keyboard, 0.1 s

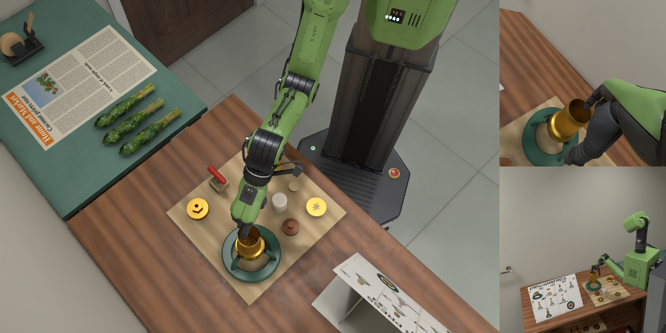R -40 1081 379, 0 100 -1, -47 -1 -88, 52, tips 15 1 125, 16 93 125, 6 44 74, -10 40 66. Camera 1271, -4 90 44, 100 4 0

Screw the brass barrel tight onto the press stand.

> a5 f1 s11 q2 j1 x1
